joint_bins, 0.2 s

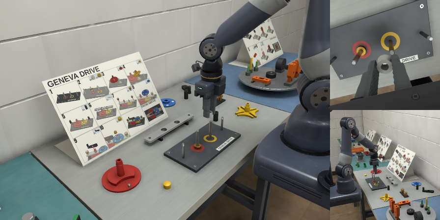R joints -25 17 114 0 48 25, 345 133 975, 1 1 -100, 0 -100 -1, 23. Torso joints 532. Base. Camera -114 807 1406, 63 -63 -46, -72 -69 -4

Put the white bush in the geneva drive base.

134 134 132 129 120 121 0 128 128 128 128
